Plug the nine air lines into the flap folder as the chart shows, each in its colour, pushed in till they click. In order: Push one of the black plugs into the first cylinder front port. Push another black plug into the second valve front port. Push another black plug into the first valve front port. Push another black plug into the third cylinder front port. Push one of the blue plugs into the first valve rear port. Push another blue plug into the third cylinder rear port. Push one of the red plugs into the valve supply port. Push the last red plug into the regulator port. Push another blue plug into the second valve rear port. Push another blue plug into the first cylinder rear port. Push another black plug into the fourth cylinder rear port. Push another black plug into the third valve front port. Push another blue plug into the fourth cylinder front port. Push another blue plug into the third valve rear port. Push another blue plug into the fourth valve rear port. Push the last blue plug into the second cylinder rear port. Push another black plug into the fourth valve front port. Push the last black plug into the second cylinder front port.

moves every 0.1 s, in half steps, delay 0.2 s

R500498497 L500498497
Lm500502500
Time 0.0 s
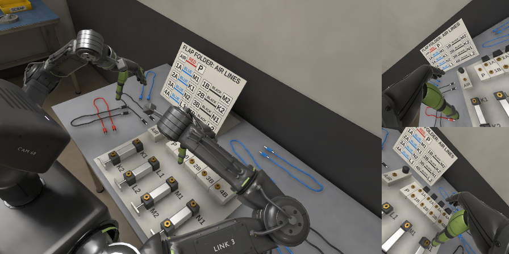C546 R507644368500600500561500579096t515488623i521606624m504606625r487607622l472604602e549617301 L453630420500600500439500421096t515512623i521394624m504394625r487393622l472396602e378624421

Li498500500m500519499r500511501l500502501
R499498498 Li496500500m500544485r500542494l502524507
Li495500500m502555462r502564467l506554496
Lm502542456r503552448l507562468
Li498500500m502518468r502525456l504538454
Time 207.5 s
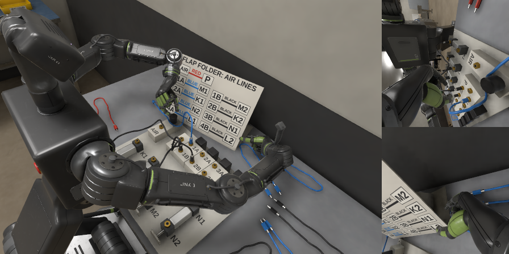C546 R567690425426538555567544560031t515514625i515577626m506544574r490540566l478539559e530648333 L488667436546567441579499561013t515473624i515433625m506456574r490460566l479461559e413626483

R470498520m500500501r500500501
R483498509
hold
hold
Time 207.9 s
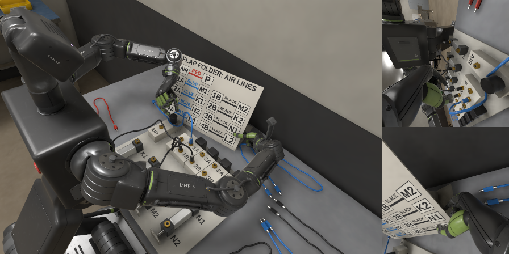C546 R561690430426538555567544560027t515518624i515576626m506543574r490540566l479539559e530649331 L487667436546567441579499561013t515473624i515433625m506456574r490460566l479461559e413626483

R497496500
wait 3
Rt500504500i500496500
Rt500506500i500495500
Ri500495500
Rt500505500i500495500
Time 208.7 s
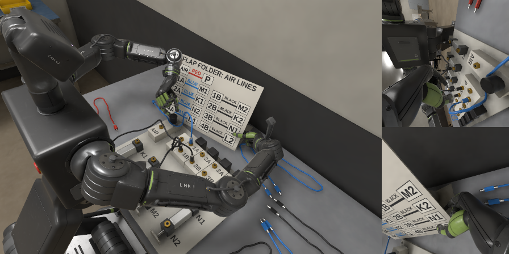C546 R561690430426538555567544560025t515519625i515574626m506543574r490540566l479539559e530649331 L488667436546567441579499561013t515473624i515433625m506456574r490460566l479461559e413626483

Rt500504500i500495500
Rt500504500i500495500
Rt500504500i500494500
Rt500505500i500494500
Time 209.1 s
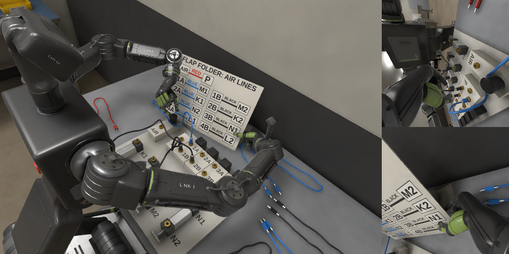C546 R561690430426538555567544560016t515525625i516568626m506543574r490540566l479539559e530649331 L488667436546567441579499561013t515473624i515433625m506456574r490460566l479461559e413626483

Rt500505500i500494500
Rt499505500i500494500
Rt499505500i500494500
Rt500505500i501494500
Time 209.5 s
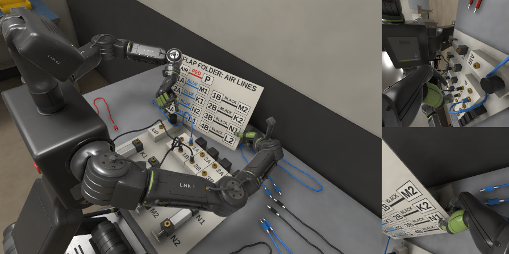C546 R561690430426538555567544560007t515531625i516562626m506543574r490540566l479539559e530649331 L488667436546567441579499561013t515473624i515433625m506456574r490460566l479461559e413626483

Rt500505500i501494500
Rt500505500i501494500
Rt500505500i500495499
Rt500502499
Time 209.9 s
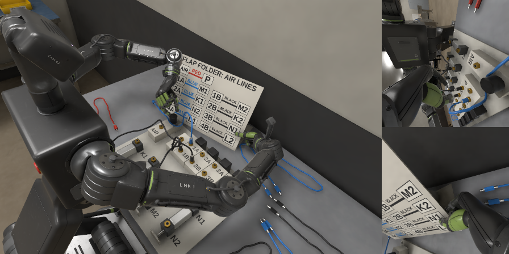C546 R561690430426538555567544560000t515537625i516555626m506543574r490540566l479539559e530649331 L488667436546567441579499561013t515473624i515433625m506456574r490460566l479461559e413626483

Rt501510496i502490496m500500498r500500499l500500499
R486496505500504500500t502518492i503484493m500500497r500500497l500500497e501494496
R474496511500508500500t503523491i504482492m500500497
R469496514500510500500t503524491m500500497r500500497
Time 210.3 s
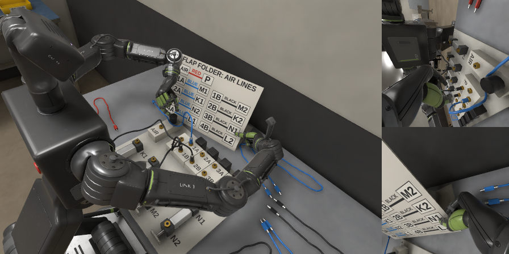C546 R560690430426538555567544559000t515536625i517550625m506543573r490540566l479539559e530649331 L488667436546567441579499561013t515473624i515433625m506456574r490460566l479461559e413626483

R468498516501510498500t503523492i503485493m500500497r500500497l501501498
R468494516501510498500t503521492i504482492m500500497l501501498
R468496516500510500500i504481491m500500497r500500497l501501498
R471496518500508500500t503519492m500500497r500500497l500500498
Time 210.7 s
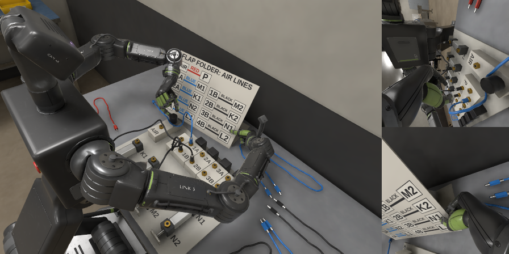C546 R554690433430538561571544555000t515539624i517551626m506544569r490540562l479540556e530648327 L488667436546567441579499561013t515473624i515433625m506456574r490460566l479461559e413625483

R473496522500506500500
R475496523500506500500m500500497r500501497l500500498
R473496522500506500500
R473496522501506498500
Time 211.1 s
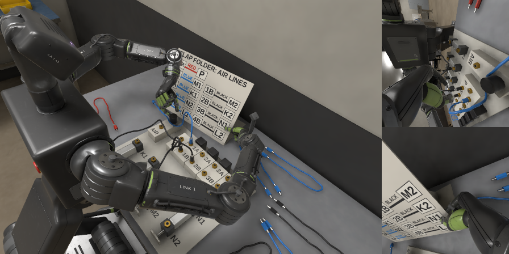C546 R549690438434538564574544550000t515540624i517552625m506544566r490540559l479540553e531647325 L488667436546567441579499561013t515473624i515433625m506456574r490460566l479461559e414625482

R473498522501508498500m500501498r500501499l500501499e506484512
R473496522500508500500
R474496521500506500500
R482496514r499501499l500501499
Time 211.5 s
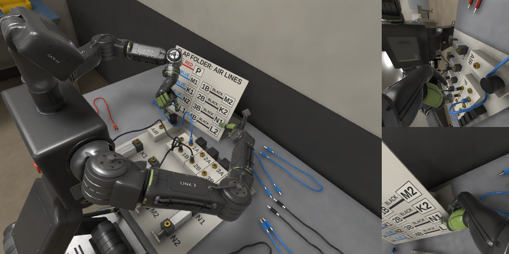C546 R544690443437538568577544547000t515540624i517552625m506544563r490541557l478541552e531645327 L488667436546567441579499561013t515473624i515433625m506456574r490460566l479461559e414625482

R492498504500502500500
hold
hold
hold
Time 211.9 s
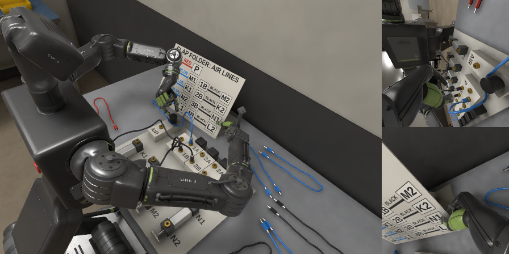C546 R541690446438538569578544545000t514540624i517552625m506545563r490542556l478542551e532643329 L488667436546567441579499561013t515473624i515433625m506456574r490460566l479461559e413625483

hold
R500496497
R501496498
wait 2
Rt503516494i503483493r500501500 L483498522512504507500
